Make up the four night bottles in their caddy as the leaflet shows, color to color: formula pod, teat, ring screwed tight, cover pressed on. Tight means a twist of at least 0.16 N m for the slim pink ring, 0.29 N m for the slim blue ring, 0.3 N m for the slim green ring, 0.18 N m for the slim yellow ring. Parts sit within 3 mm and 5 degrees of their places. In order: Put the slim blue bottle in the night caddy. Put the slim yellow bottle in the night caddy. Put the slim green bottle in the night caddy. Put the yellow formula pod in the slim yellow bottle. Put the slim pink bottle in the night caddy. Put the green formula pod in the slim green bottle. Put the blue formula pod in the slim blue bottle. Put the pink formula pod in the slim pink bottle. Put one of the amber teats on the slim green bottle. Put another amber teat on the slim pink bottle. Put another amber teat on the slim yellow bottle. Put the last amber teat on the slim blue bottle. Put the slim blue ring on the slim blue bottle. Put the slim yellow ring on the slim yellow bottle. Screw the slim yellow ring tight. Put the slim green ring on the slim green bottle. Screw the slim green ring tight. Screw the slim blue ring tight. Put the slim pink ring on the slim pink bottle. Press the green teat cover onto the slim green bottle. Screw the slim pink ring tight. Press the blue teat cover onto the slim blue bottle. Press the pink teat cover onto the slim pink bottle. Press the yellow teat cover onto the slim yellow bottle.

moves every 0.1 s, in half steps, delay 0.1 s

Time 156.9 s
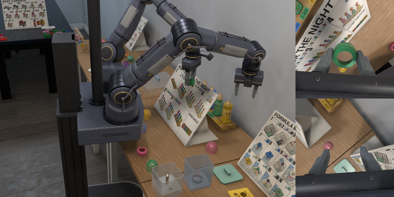C528 R610659564507596529597500475062e534581523 L557667610500600500450500414047e499569646

L542490534500426500500
L540490534500426500500
L538490534500426500500
L538490534500426498500
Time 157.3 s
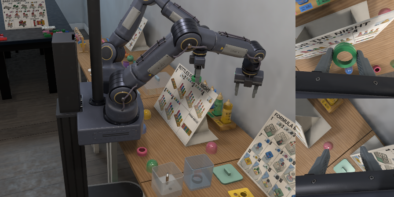C528 R610659564507596529597500475062e534581523 L565665616499600500502500400047e502570644

L540490534500426498500
L542490534500424500500
L542490534500424500500
L540490534502426500500
